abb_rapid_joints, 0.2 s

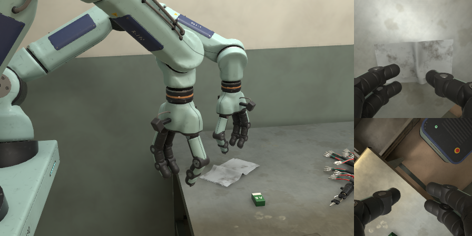R joints -11 31 11 110 -46 61 -104, 519 -90 173, -2 2 -100, -64 76 3, 39, tips 0 -32 177, 15 30 178, -15 30 178. L joints 6 53 14 72 -57 73 43, 718 231 99, 2 2 -100, -75 -66 -2, 39, tips 0 32 176, 15 -30 178, -15 -30 178. Torso joints 494. Camera 424 -954 606, 10 94 -32, 99 -11 -3
T_ROB_R: MoveAbsJ [-10.7,31.1,11.4,109.8,-46.1,60.5,-104.1], vmax, fine, tool0;
T_ROB_R: g_MoveTo 38.8;
T_ROB_R: Set_thumb [0.0,-31.5,176.7];
T_ROB_R: Set_index [15.2,29.8,177.8];
T_ROB_R: Set_middle [-15.2,29.8,177.8];
T_ROB_L: MoveAbsJ [6.0,52.6,13.7,72.0,-57.1,72.8,43.0], vmax, fine, tool0;
T_ROB_L: g_MoveTo 38.9;
T_ROB_L: Set_thumb [0.0,31.6,176.3];
T_ROB_L: Set_index [15.2,-29.9,177.8];
T_ROB_L: Set_middle [-15.2,-29.7,177.8];
Set_torso [493.6];

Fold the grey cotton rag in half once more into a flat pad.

T_ROB_R: g_MoveTo 38.7;
T_ROB_R: Set_thumb [0.0,-30.9,176.6];
T_ROB_R: Set_index [15.2,29.2,177.6];
T_ROB_R: Set_middle [-15.2,29.3,177.7];
T_ROB_L: MoveAbsJ [6.5,55.4,13.0,71.9,-56.9,69.2,45.4], vmax, fine, tool0;
T_ROB_L: g_MoveTo 39.2;
T_ROB_L: Set_thumb [0.0,31.9,176.0];
T_ROB_L: Set_index [15.2,-29.6,177.6];
T_ROB_L: Set_middle [-15.2,-30.5,177.6];
